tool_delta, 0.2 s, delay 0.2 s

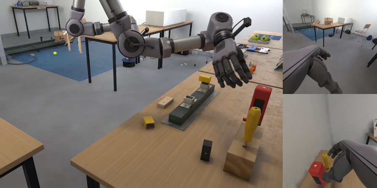R 311 230 614, 50 73 -47, -62 -8 -78, 56, tips 15 11 124, 24 82 125, 5 82 125, -14 82 121, -38 92 108. L 37 372 1422, 57 79 23, 42 -4 -91, 96, tips 15 12 123, 26 -105 124, 5 -106 125, -16 -106 122, -40 -102 103. Base. Camera 475, 1 43 90, 100 -2 0

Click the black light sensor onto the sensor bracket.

R500500500500500500535t500480499i502521499m500520500r503462469l509454492 L500500500 B500500500
